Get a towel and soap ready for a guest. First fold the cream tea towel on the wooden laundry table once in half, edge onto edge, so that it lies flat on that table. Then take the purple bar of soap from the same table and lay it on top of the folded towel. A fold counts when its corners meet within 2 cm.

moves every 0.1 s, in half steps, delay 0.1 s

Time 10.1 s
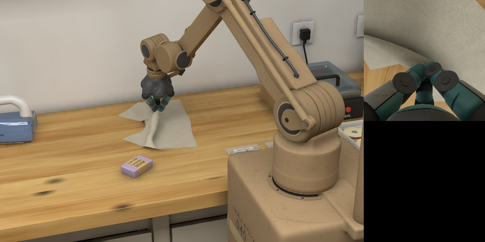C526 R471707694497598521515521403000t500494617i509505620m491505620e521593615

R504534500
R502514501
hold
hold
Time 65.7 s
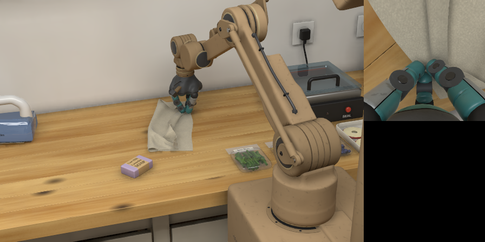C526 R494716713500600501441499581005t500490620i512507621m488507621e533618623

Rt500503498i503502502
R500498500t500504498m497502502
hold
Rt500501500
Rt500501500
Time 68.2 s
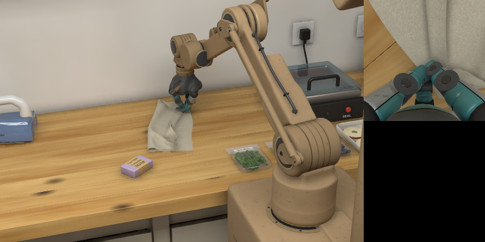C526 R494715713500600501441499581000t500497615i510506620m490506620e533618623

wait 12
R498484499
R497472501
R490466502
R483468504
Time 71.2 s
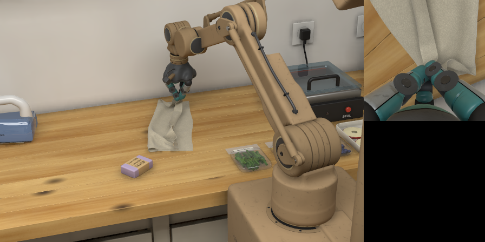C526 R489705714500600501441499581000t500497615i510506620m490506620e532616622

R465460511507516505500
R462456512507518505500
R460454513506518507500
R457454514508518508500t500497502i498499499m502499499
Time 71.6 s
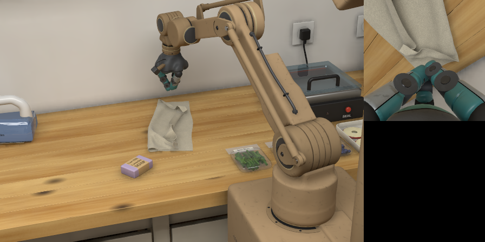C526 R481696717497600505452494588000t500497615i510506620m490506620e530616620

R458456512508520508500
R456458511509522508500t500499500i495497497m505497497
R454458511509522508500t500513490i478487480m522487480
R453462513509522510500t500508493i484491487m516491487
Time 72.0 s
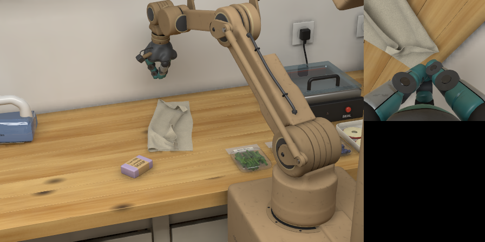C526 R473688720493599511465487593000t500495617i511507621m489507621e528617620

R452480514506524511500t500502498i492496495m508496495
R455500518504528511500t500497501i500500499m500500499
R463524521503528508500t500498500i498499498m503499498
R477542523501526507500
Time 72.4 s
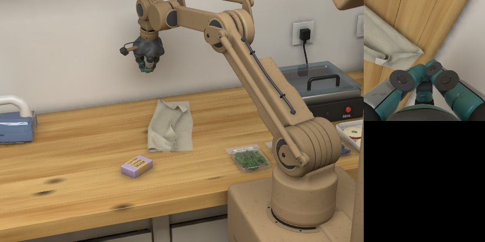C526 R461684723489598517487481597000t500494617i511506621m489506621e524621621

R491542520499522506500
R502534516498516504500m502499499
R505518509
R503506503500502500500
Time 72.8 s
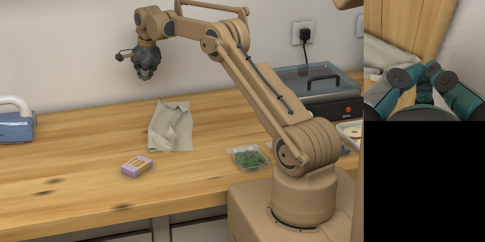C526 R459692728488598519502481598000t500493616i510506620m490506620e521628624

hold
Rt500500499
R503500497501494498500t500501498i499499499
R515504491503468493500t500495502i502501501m499501500
R528510486503440488500t500486504i509505502m492505501
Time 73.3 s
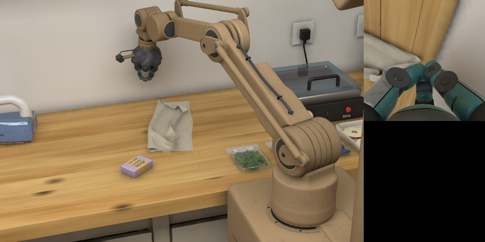C526 R460692728489598519500481598000t500492616i510506620m489506621e521628624

R536512483503422484500t500482503i514508502m486508501
R538514482502414481500t500484502i512507499
R541516481502414481500i511506499
R540516482501414483500i506503499m495503499
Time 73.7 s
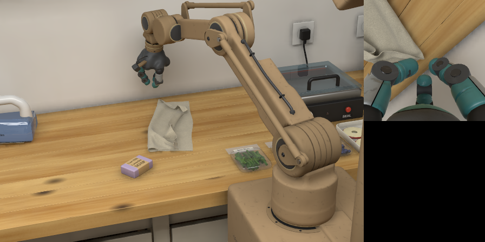C526 R467695724490598515448482583022t500477619i518510621m482510621e524623623

R538514482500414485500t500499500
R538514482499412487500
R541514481499412487500
R541516481499414487500t500501500
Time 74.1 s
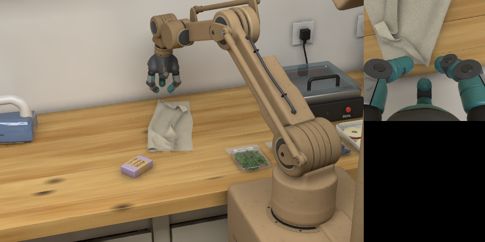C526 R475699720493599510406490533032t500473619i523513620m477513620e528619622

R538516482498414488500i499499500m501500500
R538514482496412489500t500501500
R538514482496412489500
R538516482495414491500
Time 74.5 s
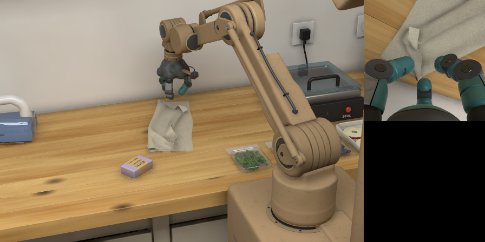C526 R483702716496600506403497477032t500474619i523513620m477513620e531616621

R538518482494414493500
R535522485496420494500
R522536490497450497500
R509548495498482499500
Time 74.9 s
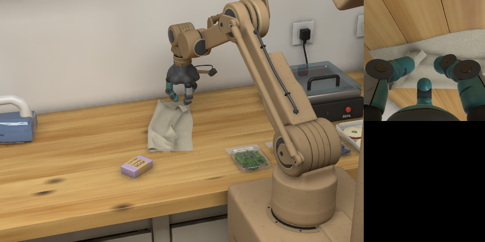C526 R492707712499600501442500418031t500474619i522513620m478513620e533614620

R501544498
R500530500
R500514500
hold
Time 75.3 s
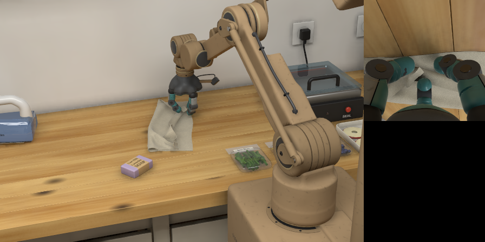C526 R493716711500600500449500414030t500474619i522513620m478513620e533618623

hold
hold
hold
hold
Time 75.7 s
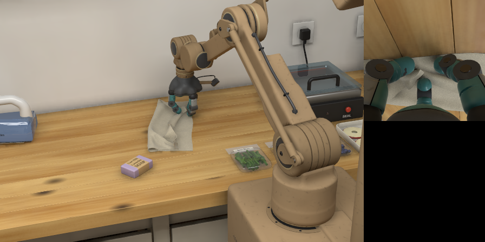C526 R493716711500600500449500414030t500474619i522513620m478513620e533618623

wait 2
R500500500t500502500i498499500m502499500
R499500502t500505500i494497502m506497501
R497500503m506497502
R497500503t500505500i493496502m507496502
Rt500505500i493496499m507496500
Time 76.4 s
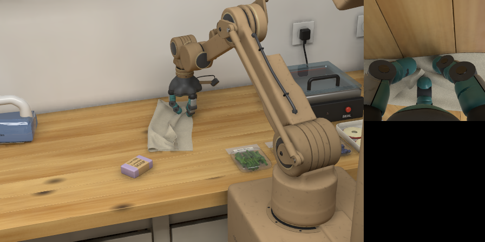C526 R493716712500600500449500414024t500478620i520511622m480511622e532618623

R499500502t500505500i494496498
R497500503t500505500i494497497m505497498
R497500503t500505500
Rt500505500i498499499
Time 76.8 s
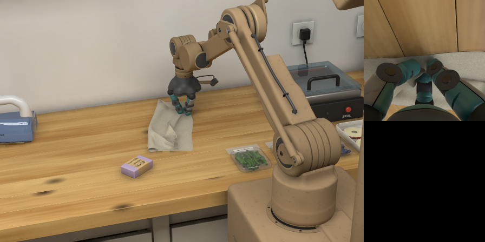C526 R492716712500600500449500414010t500483620i511507621m486508622e532619624

Rt500505500i497498499m502499499
R500500500t500505499i496498498
Rt500505498i496498497
Rt500505498m497502502
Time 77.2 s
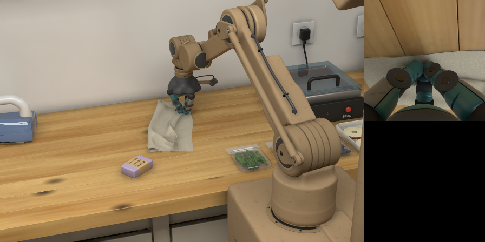C526 R492717713500600500449500414003t500488620i508505619m488507621e532619624

R500498500
Ri504502502
Rt500504498
hold
Ri505503503
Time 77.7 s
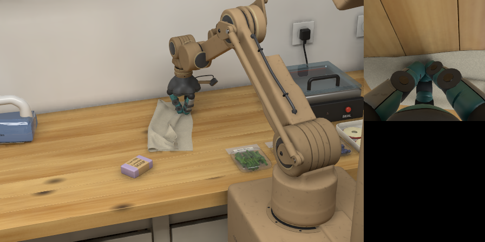C526 R492716713500600500449500414004t500491619i510506620m487508622e532619624

Rt500504498
hold
Rt500503498
Rt500503498i494496497m506497497
Rt500510492i483490488m516490488
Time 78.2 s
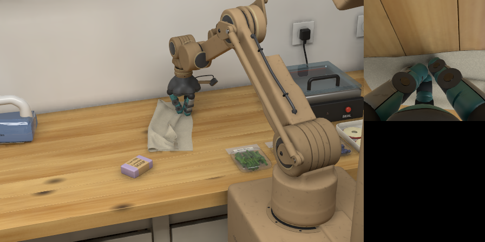C526 R492716713500600500449500414006t500494617i515509623m486508622e532619624

Rt500516487i475485478m525486478
Rt500517485i476486477m526485475
Rt500516486m525486476
Rt500517484i476486476m526485474
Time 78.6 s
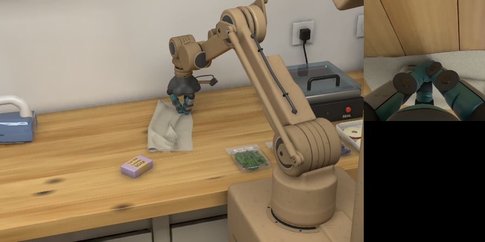C526 R492716713499600500449500414000t500496616i510506620m488507621e532619624

Rt500517484
hold
R500494500
R497480501
R495468502
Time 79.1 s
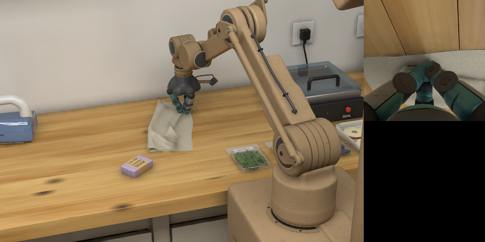C526 R492716713500600500449500414000t500496616i509505620m488507621e532619624

R487462505
R480462507
R477462508
R477464508
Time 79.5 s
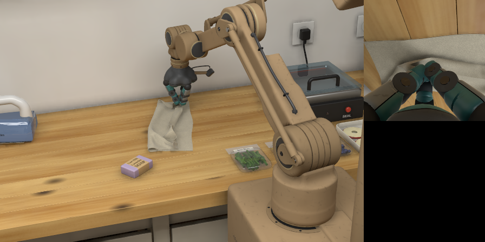C526 R489708714500600500449500414000t500496616i509505620m488507621e532618622

R480468507
R485476504
hold
R499496502
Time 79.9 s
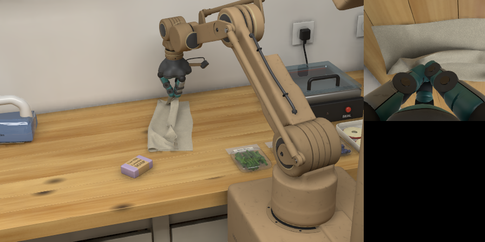C526 R485701715500600500449500414000t500496616i509505620m488507621e530618622

hold
hold
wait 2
R489486504502502501500
R477474508506504502500
